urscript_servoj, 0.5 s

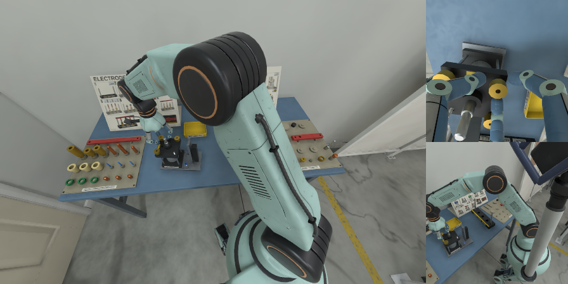R joints -26 29 85 -4 59 75, 491 237 1011, 0 0 -100, 68 -73 0, 36, tips 0 -25 146, 23 13 147, -22 13 147. Torso joints 280. Base. Head -24 54. Camera 39 180 1520, 53 -24 -81, -41 -91 0
servoj([-0.4500, 0.5086, 1.4790, -0.0717, 1.0362, 1.3035])
rq_move(191)
set_thumb([0.000, -0.025, 0.146])
set_index([0.023, 0.013, 0.147])
set_middle([-0.022, 0.013, 0.147])
set_torso([0.280])
set_base([0.000, 0.000, 0.0000])
set_head([-0.4194, 0.9485])

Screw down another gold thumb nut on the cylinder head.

servoj([-0.4501, 0.5063, 1.4833, -0.0714, 1.0302, 0.5826])
set_thumb([0.000, -0.026, 0.147])
set_base([0.000, 0.000, 0.0003])
